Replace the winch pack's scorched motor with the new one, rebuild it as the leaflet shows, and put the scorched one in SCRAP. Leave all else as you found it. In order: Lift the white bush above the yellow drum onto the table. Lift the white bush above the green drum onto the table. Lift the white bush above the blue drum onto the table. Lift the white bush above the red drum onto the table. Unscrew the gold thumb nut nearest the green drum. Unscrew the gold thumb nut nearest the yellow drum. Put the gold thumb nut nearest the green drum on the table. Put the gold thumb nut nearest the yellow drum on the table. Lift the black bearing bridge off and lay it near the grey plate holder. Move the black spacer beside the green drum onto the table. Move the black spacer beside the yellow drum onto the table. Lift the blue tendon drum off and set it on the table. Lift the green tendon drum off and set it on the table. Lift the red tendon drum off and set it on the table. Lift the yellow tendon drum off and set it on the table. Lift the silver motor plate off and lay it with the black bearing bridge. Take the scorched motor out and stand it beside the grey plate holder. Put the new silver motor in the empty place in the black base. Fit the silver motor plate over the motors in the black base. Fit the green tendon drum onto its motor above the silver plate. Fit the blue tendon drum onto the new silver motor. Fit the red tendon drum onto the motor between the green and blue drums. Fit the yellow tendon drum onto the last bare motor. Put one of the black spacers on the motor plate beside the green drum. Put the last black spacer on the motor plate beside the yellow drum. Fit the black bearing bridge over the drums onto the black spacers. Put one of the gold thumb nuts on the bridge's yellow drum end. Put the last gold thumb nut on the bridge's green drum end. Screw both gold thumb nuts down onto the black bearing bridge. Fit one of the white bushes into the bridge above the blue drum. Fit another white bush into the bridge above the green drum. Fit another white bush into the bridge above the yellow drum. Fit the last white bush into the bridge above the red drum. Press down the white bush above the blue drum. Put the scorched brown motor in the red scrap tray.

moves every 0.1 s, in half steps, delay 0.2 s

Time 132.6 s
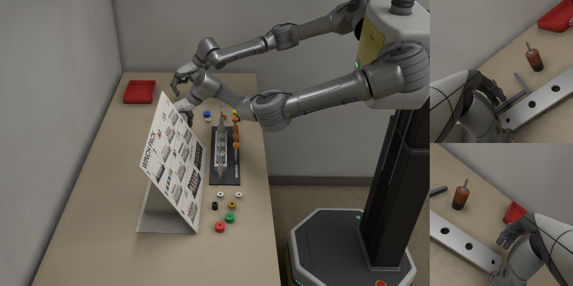C537 R462733663500600500400500503051t513517634i526584636m507585635r489543571e573678687 L461734593500600500600500498052t513483634i526415636m507415635r489457571e541669520

R502498493 L502498493
hold
hold
R504496499500498500500
hold
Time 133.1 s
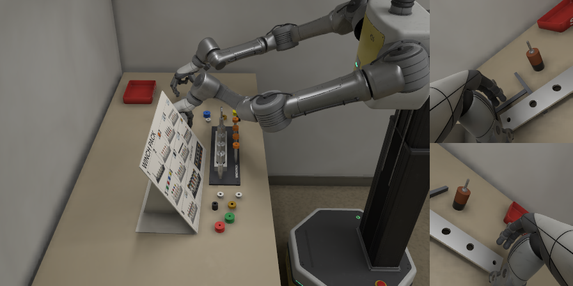C537 R462734662500600500400500503051t513517634i526584636m507585635r489543571e573679686 L461734592500600500600500498052t513483634i526415636m507415635r489457571e541669520

R502498499 L502500499
R501510498 L501510498
R501522498t500503500i500498500m500498500 L503522497t500498500i500502500m500501500
R502528499t501506500i500495500m500495500 L504528499500498500500t501495500i500505500m500505500
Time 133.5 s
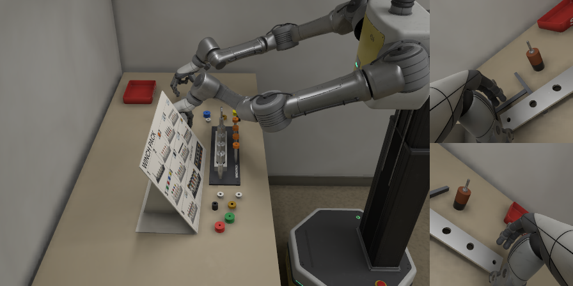C537 R462734662500600500400500502051t513517634i526584636m507585635r489543571e573679687 L461734592500600500600500498052t513483634i526415636m507415635r489457571e541669520

R502526501i500495500 L504526499i500505500
R504516499t501505500i500494500m500495500 L504514499500500500500t501496500i500506500m500505500
Rt501504500i500494500m500495500 Lt501496500i500506500m500505500
Ri500494500m500495500 Li500506500m500505500
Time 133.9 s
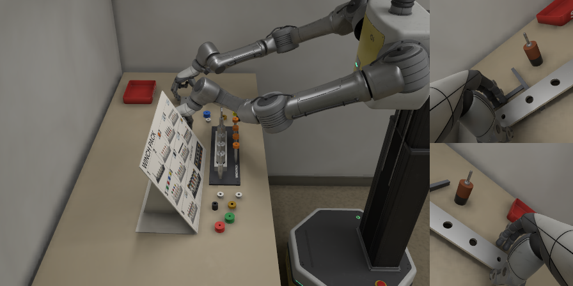C537 R462740663500600500400500502042t514522634i526580636m507581635r489543571e574681685 L461740592500600500600500499044t514479634i526419636m507419635r489457571e542672523

Rt500499500i500499500m500495500 Lt501496500i500506500m500505500
Rt500505499i499497499m500499499 Lt500499500i499502500m499500500
Rt501514497i499494498m500496498r500501498 Lt501491498i499505499m500503499r500500499
Rt502523494i499490497m499493497r500500497 Lt501482496i499508498m500506498r500500497
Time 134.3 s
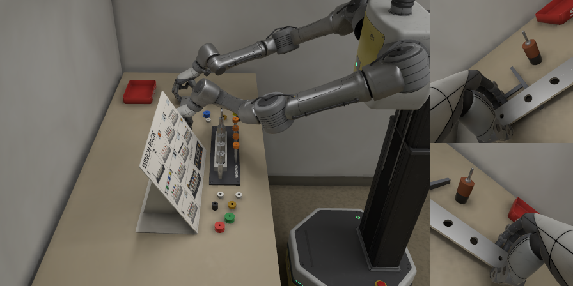C537 R462740663500600500400500502038t514522634i526576636m507576636r489543571e574681685 L461740592500600500600500498037t514478634i526425636m507424635r489457571e542672523

Rt502523494i499489497m499491497r500500497 Lt502477494i499511497m500509497
Rt502521495i499488498r500500497 Lt502479495r500500497
Rt501521495m500490497r500500497 Lt502478495i498513497m499510497r500500497
Rt501521495r500500497 Lt502478495r500500497
Rt501521495r500501497 Lt502478495r500500497
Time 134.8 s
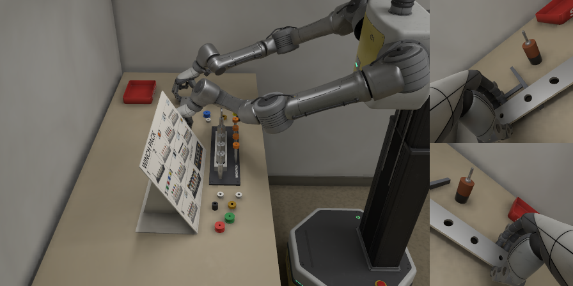C537 R462741663500600500400500502035t514525634i526576635m506576635r489544568e574681685 L461741592500600500600500498035t514476634i526425636m507424635r489457568e542672523

Rt501521495r500501497 Lt502478495r500499497
Rt501521495r500501497 Lt501478495r500499497
Rt501521494r500501497 Lt501478495r500499497
Rt501521494 Lt501478494r500499498
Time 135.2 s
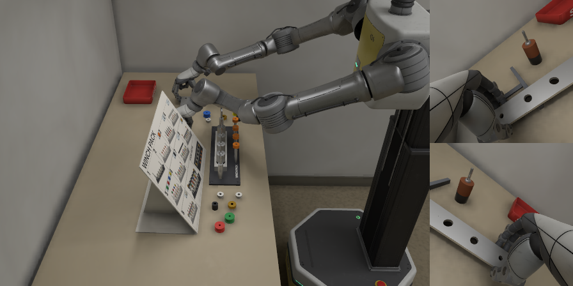C537 R462740663500600500400500502035t514525634i526576636m507576635r489544564e574681685 L461741592500600500600500498035t514476634i525425636m506425635r489456564e542672523

Rt501521494r500501498 Lt501478494
Rt501521495r500501499 Lt501478494r500498499
Rt501521495 Lt501478494
Rt501521495 Lt501478494
R501486498t501521495 L501488498t501478494
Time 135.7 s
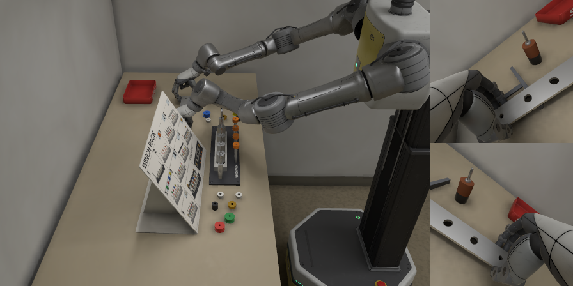C537 R462740663500600500400500502035t514525634i526576636m507576635r489546560e574681685 L461740592500600500600500498035t514476634i525425636m506425635r489454561e542672523

R501470498t501521494m499491497 L501472498t501478495e491482498
R503444497t501521494 L503446497t501478495
R507418494t501521495 L505418495t500478495
R508400491t501521495e490456524 L508402491t500478494
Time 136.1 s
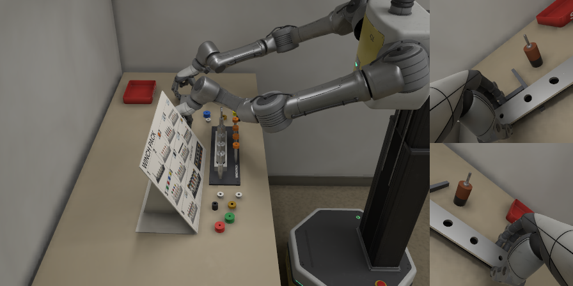C537 R462737663500600500400500502035t514525634i526576636m507576635r489546560e574680685 L461737592500600500600500498035t514476634i525425636m506425635r489453560e541671522

R508396491t501521495e487452520 L507396490t500478494
R507396490500500500500t501521495e486454516 L507396490t500478494
R509400487t501521495 L509398489t500478494
R513402482t501521495 L515402481500500500500t500478494e484450473
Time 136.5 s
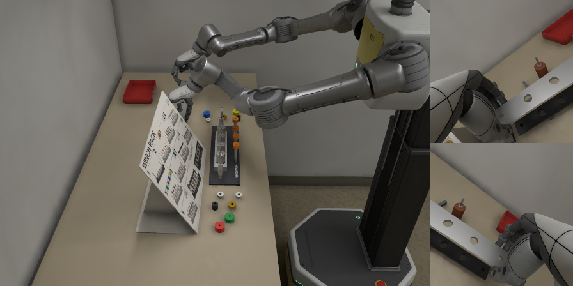C537 R463716661499600500400499502035t514525634i526576636m506576635r489546560e573672691 L462716591500600500600500498035t514476634i525425636m506425635r489453560e537662515

R522404469500500500500t501521495 L520402469t500478494
R531412456t501521495 L529414456500500500500t500478494
R539428445501498502500t501521495 L537428446498500501500t500478494
R544460436t501521495 L544460436499500502500t500478494
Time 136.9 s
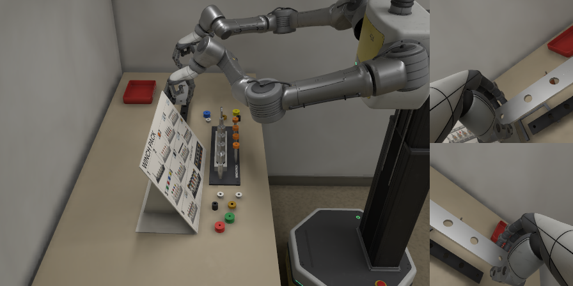C537 R467696657499600500400499502035t514525634i526576636m506576635r489546560e572664695 L465696586499600500600501498035t514476634i525425636m506425635r489453560e534652507

R550502428501500502500t501521495i498488497 L550502428t500478494e515512421
R553530423t501521495 L553530423500500500500t499478494e522524417
R553538423499500502500t501521495 L552538421500500500500t499478494e528528417
R555538422t500521495 L554540420499500502500t499478494
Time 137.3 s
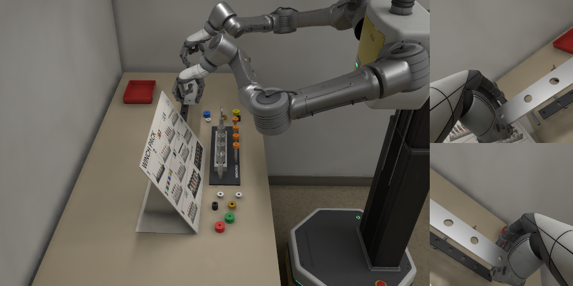C537 R476691643496600501400496502035t514525634i526576636m506576635r489546560e572664695 L475691572496600500600504498035t514476634i525425636m506425635r489453560e535651491

R555536422501500502500t500521494 L557538422t499478494
R555538422501500502500t500521494 L555538422501500502500t499478494
R555538422501498502500t500521494 L552538421t499478494
R553538423501498502500t500521495e496540464 L555540422498500501500t499478494e550518426
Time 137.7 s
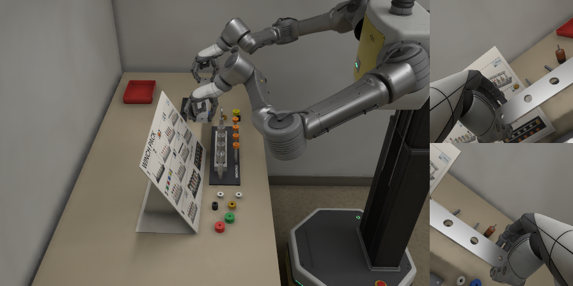C537 R488699626494600500400494502035t514525634i526576636m506576635r489546560e573673690 L486699555494600500600506498035t514476634i525425636m506425635r489453560e543657472

R553538425501500502500t500521495e497540461 L555538422499500502500t499478494i499512497e554512426
R548536434499500502500t500521495e500540463 L547538432t499478494e551514438
R534534451t500521495 L534536451t499478494e540514457
R520526474500500500500t500521495 L521528473500500500500t498478494e524510476
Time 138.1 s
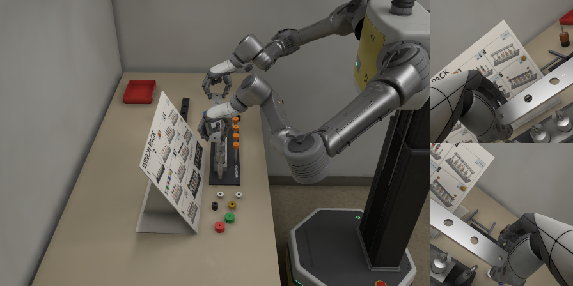C537 R499708609492600500400492502035t514525634i526576636m506576635r489546560e574683683 L497708539492600500600509498035t514476634i526425636m506425635r489453560e554662455

R510512491t500521495 Lt498478494e510504491
Rt500521495m500492498 L504502499t498478494
Rt500521495 Lt498478494
Rt499521495 Lt498478494
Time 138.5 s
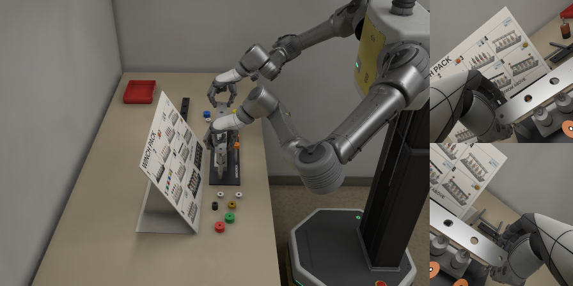C537 R502713604491600500400491502035t514525634i525576636m506576635r489546560e574688679 L501713534491600501600509498035t514476634i526425636m506425635r489453560e561664448

R502498499t499521494 Lt498478494
Rt499521494 Lt498478494
R501500502t499521494 L501496502t498478494
Rt499521494m500491497 Lt498478494
Rt499521494 Lt498478494m500509497
Rt499521495 Lt498478494
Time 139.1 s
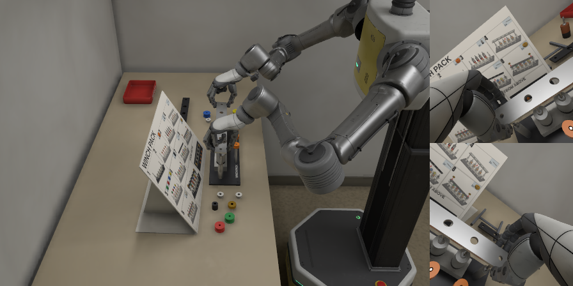C537 R502713604491600500400491502035t514525634i526576636m507576635r489546560e574688679 L501713534492600500600508498035t514476634i526425636m506425635r489453560e561664449

Rt499521495 Lt498478494
R502498501t499521494 L502498501t498478494
R502502501t499521494 L502502501t497478494
R502504501t499521494 L504506501t497478494
R504506501t499521495 L504508501t497478494
R504508499t499521495 L502510499t497478494
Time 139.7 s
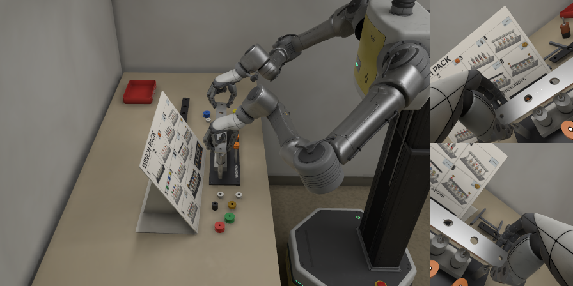C537 R502714604491600500400491502035t514525634i526576636m507576635r489546560e575688679 L501714534492600500600508498035t514476634i526425636m507425635r489453560e561664449

R502506499t498521495 Lt497478494
Rt498521494 Lt497478494
Rt498521494 L502496501t497478494
Rt498521494 Lt497478494
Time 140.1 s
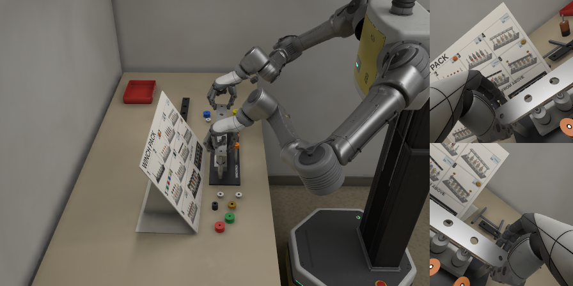C537 R502716604491600500400491502035t514525634i526576636m507576635r489546560e576689679 L501716534492600500600508498035t514476634i526425636m507425635r489453560e561666449

Rt498521495 Lt497478494
Rt498521495 Lt497478494
R504502499t498521495 L504502499t497478494
R504510501t498521494 L504510501t497478494
R504514501t498521494 L504514501t497478494
R504514501t498521494 L504512501t497478494
R504510499t498520495 L506510498t497478494
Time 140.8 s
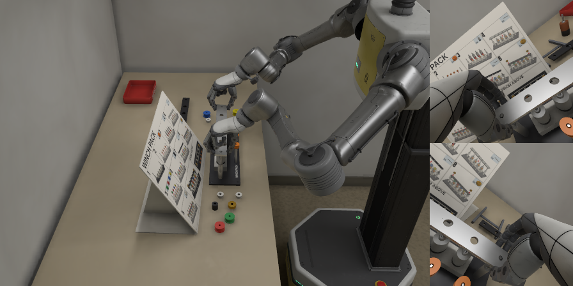C537 R502717604491600500400491502034t514525634i526576636m507576635r489546560e576690679 L501717534491600500600509498035t514476634i526425636m507425635r489453560e562667449

R504508499t498520495i499488497 L504508499t497478494
R504506499t498520495 L504506501t496479494m500510497
R504502501t498520495 L504502501t496479494
Rt498520495 Lt496479495
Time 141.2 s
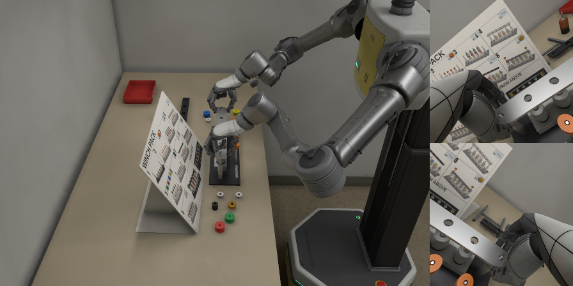C537 R502720604491600500400491502034t514525634i526576636m507576635r489546560e577691678 L501719534492600500600508498035t514475634i526425636m507424635r489453560e562668449

Rt497520495 Lt496479495
Rt497520495 Lt496479495
R502506499499500498500t497520495 L502506501499502498500t496479495
R502520499500500494500t497520495 L502520499498502494500t496479495
R500530500499500490500t497520495 L500530500499500490500t496479494
